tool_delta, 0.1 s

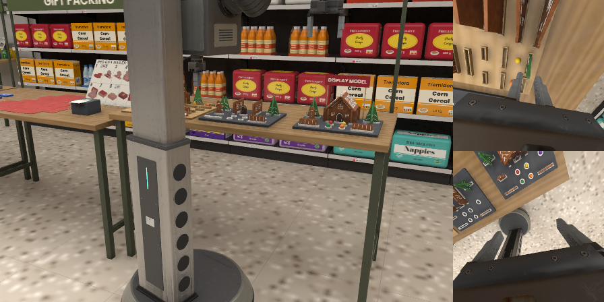R 366 37 1540, 0 100 0, 76 0 -65, 110. L -159 311 2164, 0 100 0, 42 0 91, 24. Base. Camera 1285, 0 31 95, 100 0 0

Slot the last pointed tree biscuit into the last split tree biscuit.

R500500500 L500500511 B500500500
